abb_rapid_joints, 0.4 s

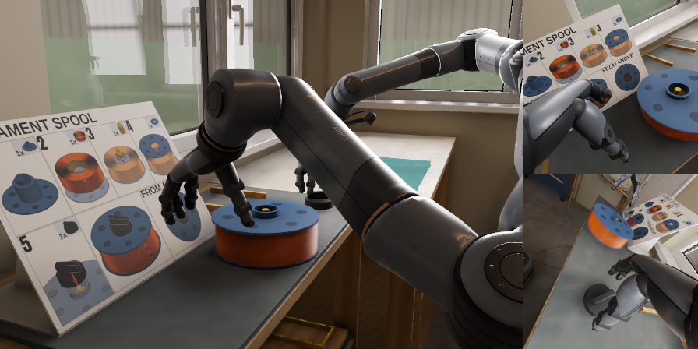R joints 71 88 -79 113 121 -44 -44, 528 -238 65, 0 0 -100, 35 94 0, 89, tips 17 -6 124, 28 99 125, 6 100 124, -13 40 66. L joints 16 55 -6 122 62 -76 34, 556 241 132, -5 -30 -95, -99 17 0, 96, tips 17 13 122, 29 -106 123, 6 -107 125, -18 -107 121. Torso joints 573. Camera 212 872 361, 38 -90 -23, -92 -39 -1
T_ROB_R: MoveAbsJ [70.9,88.3,-79.2,113.2,120.7,-44.2,-44.1], vmax, fine, tool0;
T_ROB_R: g_MoveTo 88.6;
T_ROB_R: Set_thumb [16.9,-5.9,123.8];
T_ROB_R: Set_index [28.3,98.9,124.9];
T_ROB_R: Set_middle [5.6,99.6,124.4];
T_ROB_R: Set_ring [-13.1,40.4,66.3];
T_ROB_L: MoveAbsJ [16.2,55.2,-5.7,122.4,62.4,-76.2,33.8], vmax, fine, tool0;
T_ROB_L: g_MoveTo 96.0;
T_ROB_L: Set_thumb [16.5,12.7,121.6];
T_ROB_L: Set_index [29.1,-106.3,123.4];
T_ROB_L: Set_middle [5.6,-107.0,124.8];
T_ROB_L: Set_ring [-18.0,-107.0,121.4];
Set_torso [573.2];

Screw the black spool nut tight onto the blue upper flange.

T_ROB_R: MoveAbsJ [70.7,88.0,-79.3,113.0,120.6,-44.3,-44.2], vmax, fine, tool0;
T_ROB_R: g_MoveTo 88.3;
T_ROB_R: Set_thumb [17.7,-5.1,123.6];
T_ROB_R: Set_index [28.3,99.0,124.9];
T_ROB_R: Set_ring [-13.4,39.7,65.9];
T_ROB_L: Set_thumb [16.6,12.5,121.6];
T_ROB_L: Set_index [28.8,-105.8,123.3];
T_ROB_L: Set_middle [5.6,-106.5,124.2];
T_ROB_L: Set_ring [-18.0,-106.2,121.2];
